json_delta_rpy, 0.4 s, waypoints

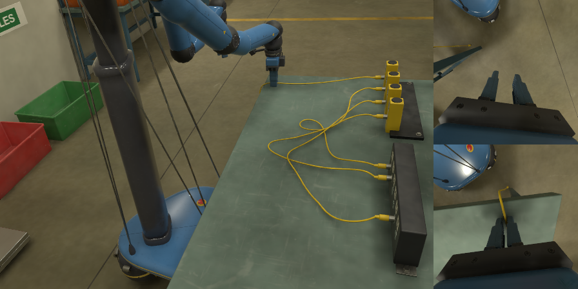R 462 219 814, 0 0 -100, 32 95 0, 12. L 275 505 860, 0 1 -100, -41 91 1, 32. Base. Camera 173 -1266 1530, 1 83 -55, 99 -8 -10

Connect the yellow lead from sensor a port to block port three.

{"right": {"position": {"x": -19.2, "y": -50.1, "z": -0.5}, "rotation": {"roll": 0.0, "pitch": 0.0, "yaw": 0.5}}, "left": {"position": {"x": -0.3, "y": -0.3, "z": 0.2}, "rotation": {"roll": -0.7, "pitch": 0.2, "yaw": 0.2}}, "base": {"forward": -0.2, "left": -0.3, "turn_left": 0.0}}
